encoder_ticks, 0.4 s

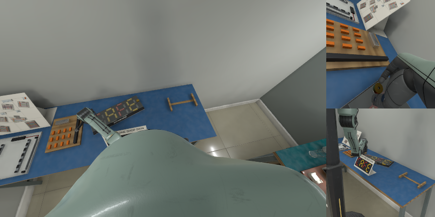R joints -39 27 72 4 -61 -5, 589 455 51, 0 1 -100, 72 70 1, 18, tips 19 30 148, 20 82 150, 8 53 89, -13 48 79. Torso joints 698. Base. Camera 95 -18 863, 50 -14 -86, -26 -96 0
1602,2352,2864,2089,1352,1986,18,19,30,148,20,82,150,8,53,89,-13,48,79,698,0,0,2048

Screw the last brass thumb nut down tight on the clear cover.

1602,2353,2861,2089,1354,1985,13,19,34,148,20,79,150,8,53,89,-13,49,79,698,0,0,2048
